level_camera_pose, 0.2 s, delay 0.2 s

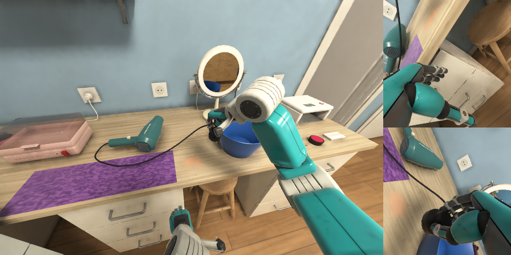R 64 227 282, -1 99 13, -53 -11 84, 17, tips 10 16 82, 14 43 82, 3 45 83, -8 41 80, -18 39 72. L -17 426 112, 0 100 0, 21 0 -98, 63, tips 10 8 81, 14 -69 82, 3 -70 83, -8 -70 80, -19 -69 68. Head -12 37. Camera 409, 0 60 80, 100 0 0
R516557321499599513447489584017t500500500i500500500m500500500r500500500l500500500 L496606278500600500521500402063t500500500i500500500m500500500r500500500l500500500 E500500

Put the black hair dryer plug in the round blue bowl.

R526551328507598520427492568002t500514495i500495498m500493497r500498499 L496607278500600500521500402063 E500501
